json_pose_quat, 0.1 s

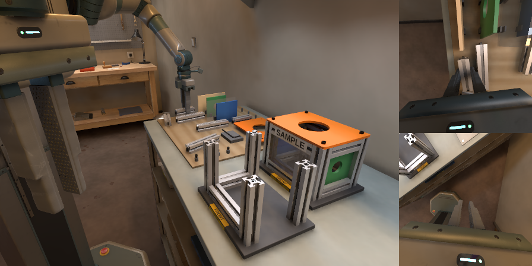R 467 -278 273, 0 0 -100, 0 -100 0, 20. L 236 634 47, 0 0 -100, 73 -68 0, 29. Base. Camera 671 -416 422, -30 86 -41, 95 32 -3
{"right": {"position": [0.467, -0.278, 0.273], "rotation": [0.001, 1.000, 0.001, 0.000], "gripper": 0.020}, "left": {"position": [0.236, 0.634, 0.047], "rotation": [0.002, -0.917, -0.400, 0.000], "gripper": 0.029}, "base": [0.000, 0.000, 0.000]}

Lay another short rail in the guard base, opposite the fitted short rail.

{"right": {"position": [0.466, -0.279, 0.273], "rotation": [0.000, 1.000, 0.001, 0.000]}, "left": {"position": [0.260, 0.598, 0.087], "rotation": [0.002, -0.917, -0.398, 0.000], "gripper": 0.018}}
